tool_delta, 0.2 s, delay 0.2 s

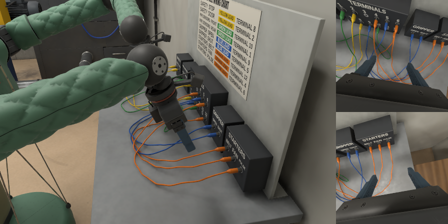R 43 381 535, 41 91 8, 19 0 -98, 85. L -20 381 851, 41 91 8, 18 0 -98, 85. Base. Camera 600, 0 51 86, 100 0 0

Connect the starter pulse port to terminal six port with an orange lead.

R499500498500500500500 L499500499500500500500 B500500500
